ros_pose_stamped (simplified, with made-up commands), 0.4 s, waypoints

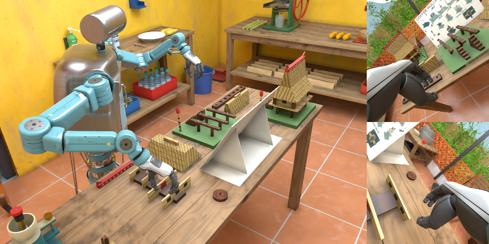R 292 -540 873, 0 0 -100, 93 -36 0, 39, tips 15 20 124, 24 74 126, 6 74 125. L 547 294 937, 0 0 -100, -79 61 0, 27, tips 16 -26 124, 24 -68 126, 6 -68 125. Base. Camera 271 -1427 1641, 10 86 -50, 99 -14 -5
right_pose: {position: {x: 0.2915, y: -0.5403, z: 0.8727}, orientation: {x: 0.825, y: 0.565, z: 0.000, w: 0.002}}
right_gripper: {position: 0.0391}
right_thumb: {thumb_x: 0.0152, thumb_y: 0.0197, thumb_z: 0.1245}
right_index: {index_x: 0.0241, index_y: 0.0737, index_z: 0.1258}
right_middle: {middle_x: 0.0061, middle_y: 0.0741, middle_z: 0.1254}
left_pose: {position: {x: 0.5472, y: 0.2943, z: 0.9370}, orientation: {x: -0.439, y: 0.899, z: 0.001, w: 0.002}}
left_gripper: {position: 0.0274}
left_thumb: {thumb_x: 0.0156, thumb_y: -0.0255, thumb_z: 0.1240}
left_index: {index_x: 0.0236, index_y: -0.0679, index_z: 0.1256}
left_middle: {middle_x: 0.0061, middle_y: -0.0679, middle_z: 0.1251}
base: {forward: 0.0000, left: 0.0000, turn_left: 0.000}

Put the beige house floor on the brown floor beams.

right_pose: {position: {x: 0.2256, y: -0.6245, z: 0.8573}, orientation: {x: 0.877, y: 0.480, z: 0.002, w: 0.001}}
right_thumb: {thumb_x: 0.0154, thumb_y: 0.0191, thumb_z: 0.1245}
right_index: {index_x: 0.0240, index_y: 0.0737, index_z: 0.1258}
right_middle: {middle_x: 0.0061, middle_y: 0.0737, middle_z: 0.1253}
left_pose: {position: {x: 0.5478, y: 0.2942, z: 0.9364}, orientation: {x: -0.439, y: 0.899, z: 0.002, w: 0.002}}
left_thumb: {thumb_x: 0.0158, thumb_y: -0.0261, thumb_z: 0.1239}
left_index: {index_x: 0.0236, index_y: -0.0680, index_z: 0.1256}
left_middle: {middle_x: 0.0060, middle_y: -0.0675, middle_z: 0.1250}
